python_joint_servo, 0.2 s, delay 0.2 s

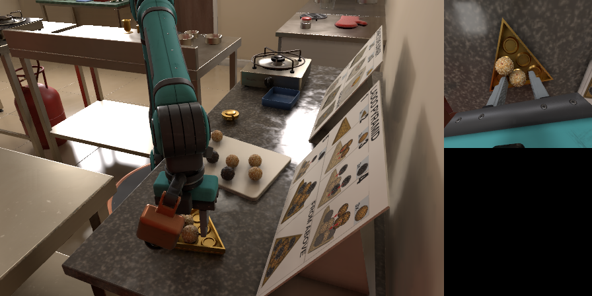R joints 1 1 107 0 72 23, 659 -7 39, 0 0 -100, 40 92 0, 45. Camera 1147 -57 528, -82 20 -53, 25 97 -2
arm.servo_j([0.011, 0.025, 1.863, 0.000, 1.251, 0.398])
arm.gripper.move(0.045)

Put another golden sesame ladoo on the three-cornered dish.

arm.servo_j([0.013, 0.016, 1.819, 0.000, 1.306, 0.397])
